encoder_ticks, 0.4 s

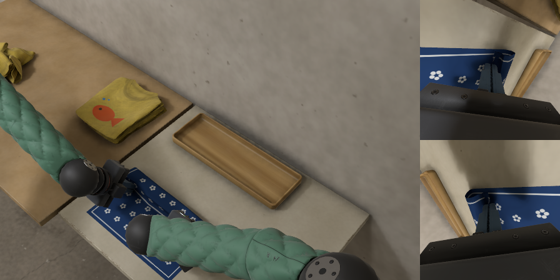R joints 123 29 -128 137 -126 67 27, 620 -56 20, 62 1 -79, -79 -1 -62, 2. L joints 115 49 -123 141 -130 73 12, 619 169 19, 61 1 -79, 79 1 61, 2. Torso joints 543. Camera 148 -572 1156, 48 46 -75, 68 -74 -1
3442,2373,589,3605,615,2811,2355,2,3356,2606,654,3649,568,2875,2179,2,543

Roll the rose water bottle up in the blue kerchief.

3442,2372,589,3604,616,2811,2354,22,3355,2606,654,3649,568,2875,2180,22,543
